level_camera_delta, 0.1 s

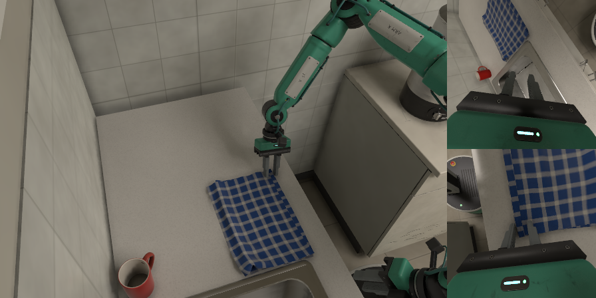R 166 954 738, 0 90 -45, -94 -15 -31, 25. L 321 797 309, -55 75 36, 61 66 -43, 28. Camera 973, 1 75 66, 100 -1 0

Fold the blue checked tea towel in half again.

R503500501500500502497 L500500500
